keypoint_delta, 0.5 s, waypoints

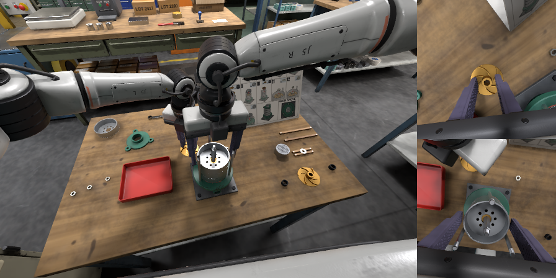R 14 374 247, 0 100 0, 98 0 21, 100. L -75 482 368, -1 100 0, 95 1 -30, 36. Base. Head -7 50. Camera 503, 0 77 64, 100 0 0

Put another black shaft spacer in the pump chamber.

R500482500500501500500501500 L499500500502499500502500500 B500500500 E502499
